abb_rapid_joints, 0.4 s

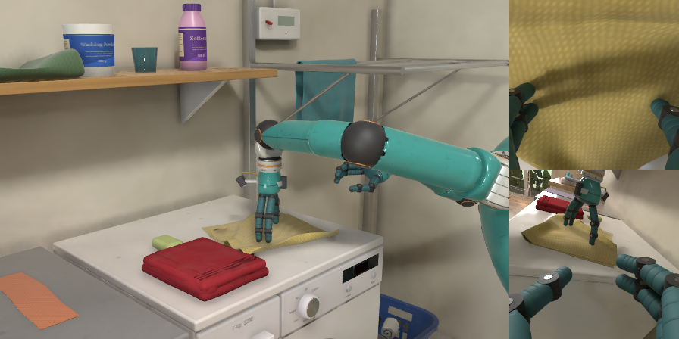R joints 78 30 -38 111 61 -40 69, 497 170 935, 23 96 -17, 93 -16 33, 45, tips 0 -32 145, 12 30 146, -12 30 146. L joints -45 125 73 79 -70 85 -46, 518 461 871, -1 0 -100, 51 -86 0, 120, tips 0 69 146, 12 -68 147, -12 -67 147. Torso joints 333. Camera -362 1394 1317, 69 -69 -23, -71 -71 0
T_ROB_R: MoveAbsJ [78.3,30.5,-37.9,111.5,61.1,-40.2,69.2], vmax, fine, tool0;
T_ROB_R: g_MoveTo 44.9;
T_ROB_R: Set_thumb [0.0,-31.6,145.3];
T_ROB_R: Set_index [11.5,30.4,146.2];
T_ROB_R: Set_middle [-11.5,30.4,146.3];
T_ROB_L: MoveAbsJ [-45.4,124.7,72.6,78.8,-70.3,84.6,-46.0], vmax, fine, tool0;
T_ROB_L: g_MoveTo 119.6;
T_ROB_L: Set_thumb [0.0,69.0,145.7];
T_ROB_L: Set_index [11.5,-68.1,146.6];
T_ROB_L: Set_middle [-11.5,-67.5,146.8];
Set_torso [333.2];

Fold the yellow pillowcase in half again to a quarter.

T_ROB_R: MoveAbsJ [78.4,30.4,-37.9,111.3,61.2,-40.2,69.1], vmax, fine, tool0;
T_ROB_R: g_MoveTo 45.4;
T_ROB_R: Set_thumb [0.0,-32.1,145.3];
T_ROB_R: Set_index [11.5,30.5,146.1];
T_ROB_R: Set_middle [-11.5,30.5,146.2];
T_ROB_L: MoveAbsJ [-46.0,124.8,72.1,79.0,-70.1,83.4,-46.0], vmax, fine, tool0;
T_ROB_L: Set_thumb [0.0,68.9,144.7];
T_ROB_L: Set_index [11.5,-68.0,147.1];
T_ROB_L: Set_middle [-11.5,-67.9,146.7];
